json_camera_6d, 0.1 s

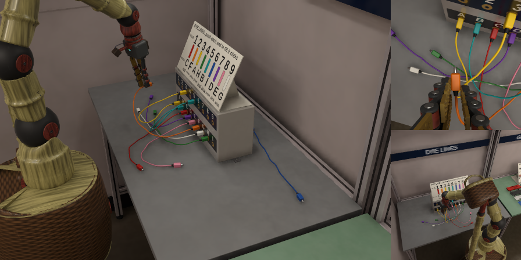R -198 -189 1641, 15 78 61, 64 39 -66, 13. Base. Camera 1737, -3 -85 -52
{"arm": {"position": [-0.198, -0.189, 1.641], "rotation": [0.751, -0.490, 0.443, 0.644, 0.395, -0.655], "gripper": 0.013}, "base": [0.000, 0.000, 0.000]}

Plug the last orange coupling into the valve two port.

{"arm": {"position": [-0.151, -0.198, 1.646], "rotation": [0.877, -0.395, 0.274, 0.447, 0.460, -0.767], "gripper": 0.000}, "base": [0.000, 0.000, 0.000]}
